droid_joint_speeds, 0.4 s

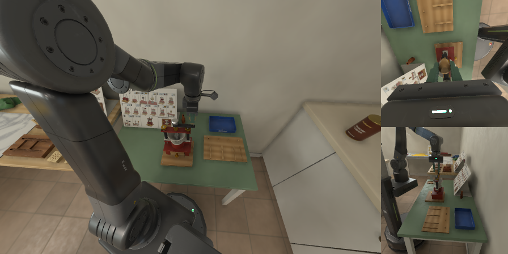R joints 81 25 89 0 67 -106, 66 -451 320, 0 0 -100, -42 91 0, 27. Torso joints 489. Base. Head -61 50. Camera -134 -69 776, 31 -56 -77, -88 -48 0

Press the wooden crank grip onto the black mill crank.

[0.03, 0.00, 0.00, 0.00, 0.00, -0.03, 0.99, 0.000, 0.000, 0.000, 0.000, 0.00, 0.00]
